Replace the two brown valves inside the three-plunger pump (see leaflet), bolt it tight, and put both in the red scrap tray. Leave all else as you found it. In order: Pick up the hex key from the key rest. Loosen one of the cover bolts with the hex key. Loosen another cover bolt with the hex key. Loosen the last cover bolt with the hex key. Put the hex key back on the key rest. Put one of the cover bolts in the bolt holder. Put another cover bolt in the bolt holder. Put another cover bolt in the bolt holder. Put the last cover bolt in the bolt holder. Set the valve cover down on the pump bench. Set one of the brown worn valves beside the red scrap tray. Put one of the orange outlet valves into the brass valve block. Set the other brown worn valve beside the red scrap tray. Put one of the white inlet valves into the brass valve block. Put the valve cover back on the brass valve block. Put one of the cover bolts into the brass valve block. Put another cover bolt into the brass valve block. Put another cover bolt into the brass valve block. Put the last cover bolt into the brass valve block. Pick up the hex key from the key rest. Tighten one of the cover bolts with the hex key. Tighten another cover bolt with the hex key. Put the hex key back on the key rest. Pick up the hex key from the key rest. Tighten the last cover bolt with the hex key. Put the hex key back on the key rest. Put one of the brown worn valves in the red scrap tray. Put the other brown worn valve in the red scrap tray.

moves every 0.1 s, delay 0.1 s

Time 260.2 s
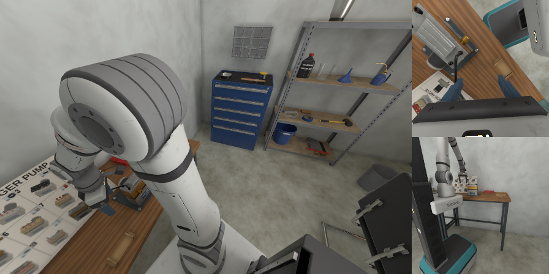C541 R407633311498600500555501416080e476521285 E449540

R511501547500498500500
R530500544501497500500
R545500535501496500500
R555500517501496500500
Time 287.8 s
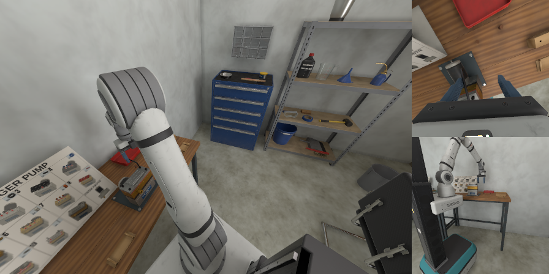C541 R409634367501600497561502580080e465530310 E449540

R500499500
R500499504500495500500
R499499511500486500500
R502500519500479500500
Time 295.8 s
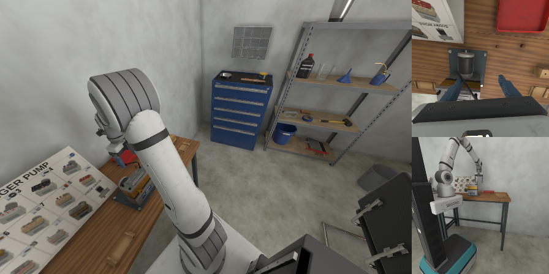C541 R402632360503600496516504599083e462530309 E449540

R498501518503510501500
R500501521503515501500
R500502521504514501500
hold
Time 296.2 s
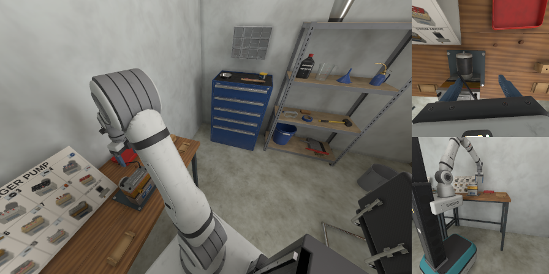C541 R403632362502600495526505596083e462530310 E449540

hold
hold
R501501518504511500500
R504501520504518500500
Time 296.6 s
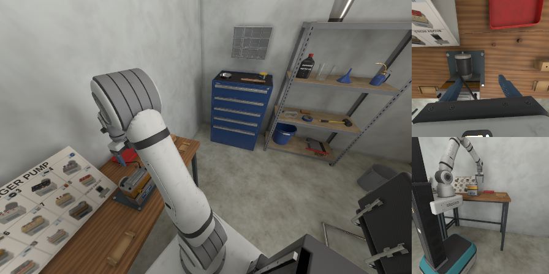C541 R404632363502600495533504594083e462530310 E449540

R504501520504516500500
hold
hold
hold
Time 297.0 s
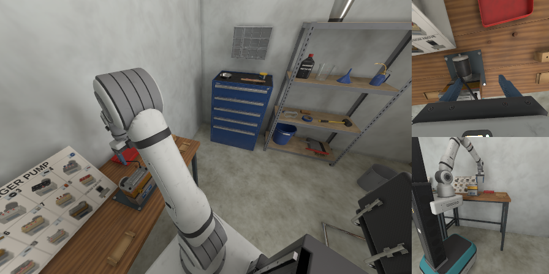C541 R405632364501600494540505592083e463530310 E449540

R502502518504511500500
R505502521504517500500
R504502521505515500500
R502502522
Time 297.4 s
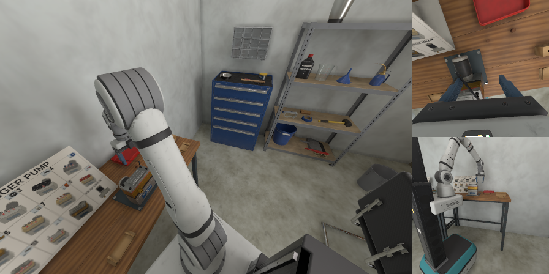C541 R406632364500600493549506587085e464530311 E449540

hold
hold
hold
R500503520505506499500
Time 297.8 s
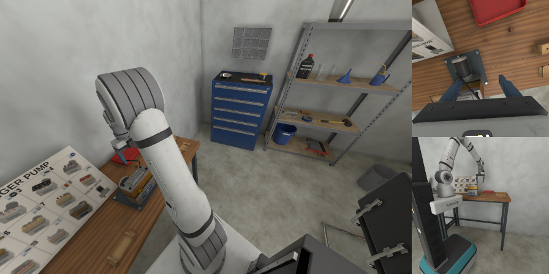C541 R406631365500600494550505587084e464530311 E449540

R500503519
R498504514505501500500
R493504505505492500500
R490505494505484499500
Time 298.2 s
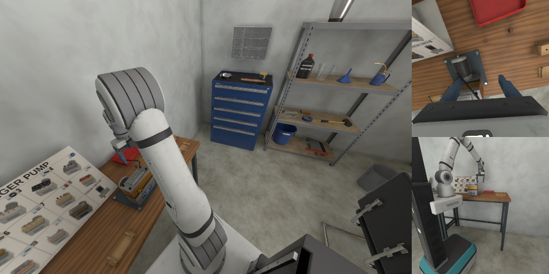C541 R405632364500600495545504589081e464530309 E449540

R490504483503479498500
R501502476500479496500
R518503479498484492500
R529504486498489490500
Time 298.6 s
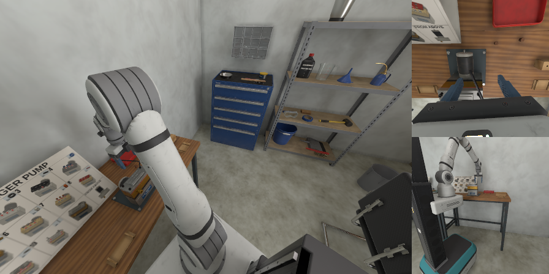C541 R406633356507600498520501598079e464529305 E449540

R529504489498492491500
R521502492499495494500
hold
R502501499
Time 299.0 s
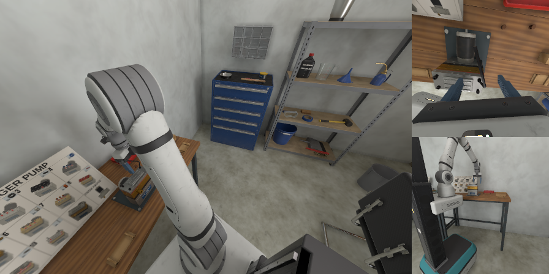C541 R415635353516599497512501599079e466528303 E449540

R500500500500500499500
hold
hold
R500500501490509497460
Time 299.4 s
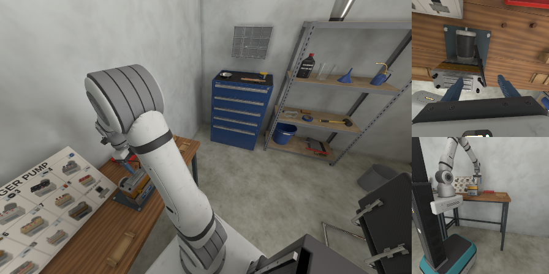C541 R415635352517598497512501599079e465528303 E449540

R499500502481518495460
R498501504480519495460
R499501502486514496460
R500499499493507498460
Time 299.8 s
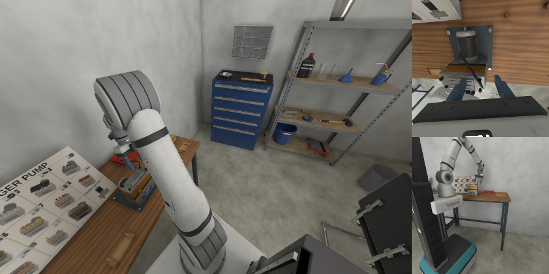C541 R414635354520594470534522591055e460533313 E449540

R500500499497502500460
R500500500500500500460
R501500500500500500463
hold
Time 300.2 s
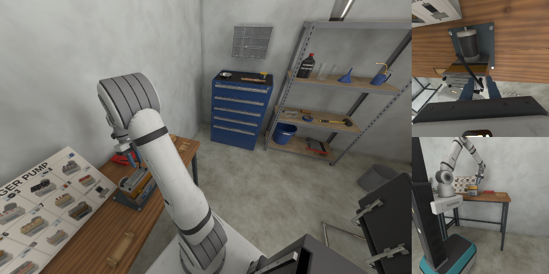C541 R414635354519593468536524590015e460534314 E449540

R500500500
hold
hold
hold
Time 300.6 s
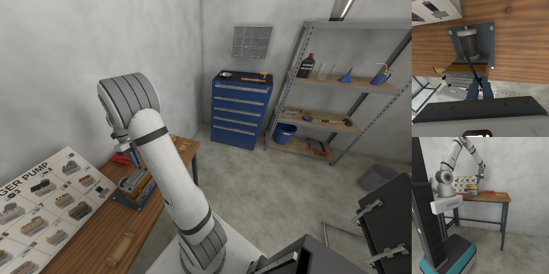C541 R414634354520593468534524591008e460534314 E449540

hold
hold
hold
R499500500498499501500
R499501500497495503500
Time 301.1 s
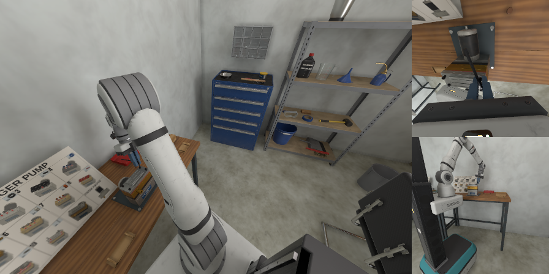C541 R414634354520593468532525591008e460534314 E449540

R499501500495492504500
R499501499494492504500
R499501499494491504500
R499501500495491505500
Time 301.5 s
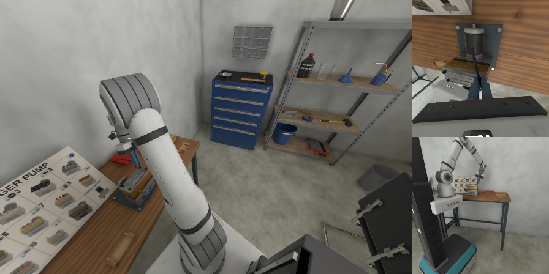C541 R414634354519591464517534593005e459535316 E449540

R499501501497494503500
hold
hold
R499501500508500499500
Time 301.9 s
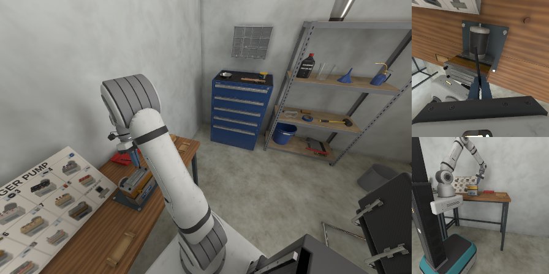C541 R414634354519590462511537592004e459535317 E449540

R499500500514500498500
R499499499519500498500
R499498498518501498500
R499496498517501498500
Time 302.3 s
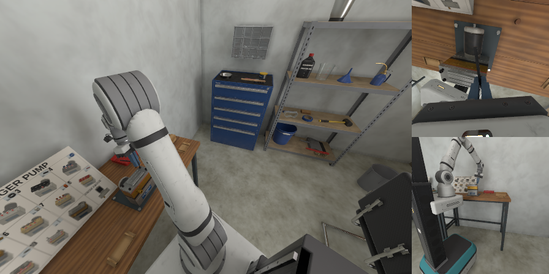C541 R414634352522596485511513599004e462531309 E449540

R499492498515501498500
R499485497510500499500
R499482494504496500500
R496488486500486500500
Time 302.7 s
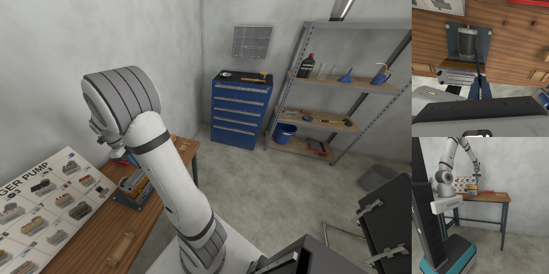C541 R414630351523597497509501600004e465528302 E449540

R492496476500477500500
R489500466500468500500
R488501460500463500500
R488500458500461500500
